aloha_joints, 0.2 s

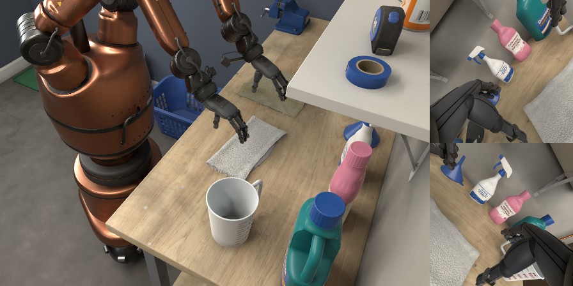R joints -50 59 -56 104 -40 -10 69, 598 -98 1032, 17 -2 -98, 98 -12 17, 81, tips 13 -10 103, 18 88 105, 4 89 105, -11 90 102. L joints -1 44 6 97 -118 17 100, 625 102 1033, 17 -2 -99, -98 12 -17, 81, tips 13 11 103, 18 -89 104, 3 -90 106, -11 -90 103. Torso joints 198. Camera 892 -740 1705, -33 62 -72, 88 48 1
[-0.026, 0.766, 0.096, 1.701, -2.054, 0.303, 1.751, 1.00, 0.013, 0.011, 0.103, 0.018, -0.089, 0.104, 0.003, -0.090, 0.106, -0.011, -0.090, 0.103, -0.864, 1.037, -0.978, 1.819, -0.693, -0.177, 1.207, 1.00, 0.013, -0.010, 0.103, 0.018, 0.088, 0.105, 0.004, 0.089, 0.105, -0.011, 0.090, 0.102, 0.198]

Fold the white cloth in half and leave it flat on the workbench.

[-0.101, 0.649, 0.024, 1.787, -1.539, 0.276, 1.303, 1.00, 0.013, 0.012, 0.103, 0.018, -0.090, 0.104, 0.003, -0.091, 0.105, -0.011, -0.090, 0.103, -0.827, 0.810, -0.809, 1.894, -0.810, 0.029, 1.167, 1.00, 0.013, -0.011, 0.103, 0.018, 0.089, 0.105, 0.004, 0.090, 0.105, -0.010, 0.090, 0.102, 0.198]
